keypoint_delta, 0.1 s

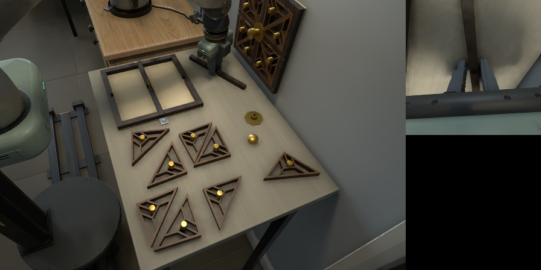R 59 569 716, 6 100 6, 65 -8 76, 22. Camera 1403, 3 79 62, 100 -4 0

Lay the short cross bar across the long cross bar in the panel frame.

R500500500496499495496501495
